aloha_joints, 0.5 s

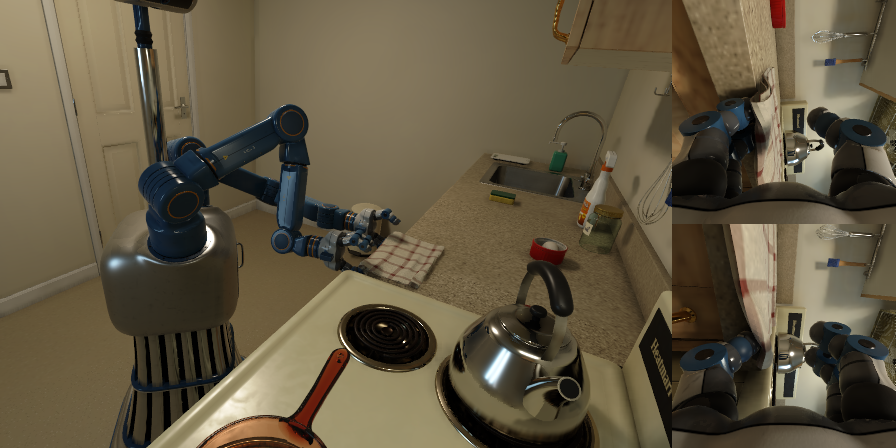R joints -31 67 -41 134 45 -87 20, 485 -298 20, 81 -59 3, -2 1 100, 45, tips 0 -35 116, 15 33 118, -15 33 118. L joints 31 109 75 92 -22 -24 83, 627 -156 19, 74 -67 3, -2 2 100, 44, tips 0 34 116, 15 -33 117, -15 -33 117. Torso joints 143. Camera 157 -1069 471, 28 87 -40, 96 -27 8
[0.549, 1.899, 1.301, 1.608, -0.385, -0.421, 1.441, 0.39, 0.000, 0.034, 0.116, 0.015, -0.033, 0.117, -0.015, -0.033, 0.117, -0.544, 1.172, -0.713, 2.347, 0.779, -1.513, 0.348, 0.40, 0.000, -0.035, 0.116, 0.015, 0.033, 0.118, -0.015, 0.033, 0.118, 0.143]

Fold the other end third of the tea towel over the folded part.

[0.551, 1.912, 1.308, 1.605, -0.402, -0.415, 1.442, 0.31, 0.000, 0.028, 0.116, 0.015, -0.028, 0.117, -0.015, -0.028, 0.117, -0.543, 1.178, -0.712, 2.342, 0.785, -1.519, 0.347, 0.32, 0.000, -0.030, 0.116, 0.015, 0.027, 0.118, -0.015, 0.028, 0.118, 0.143]
